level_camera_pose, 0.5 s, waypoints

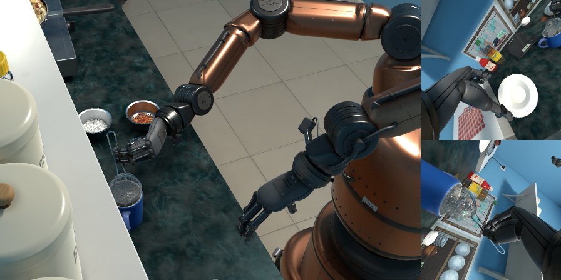R -126 915 797, -93 26 -25, 20 -22 -96, 0, tips 13 36 103, 17 47 105, 4 45 104, -10 43 102. L 154 785 562, 0 100 0, 91 0 42, 81, tips 13 10 103, 18 -89 104, 3 -89 105, -11 -90 102. Camera 1924, 5 73 68, 100 -7 0
R468729449407526475520478404000t500500500i500500500m500500500r500500500 L538696391500600500591500542081t500500500i500500500m500500500r500500500

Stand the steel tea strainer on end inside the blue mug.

R469741449406525475520478404000t498512495i500487495m500496498r500498499
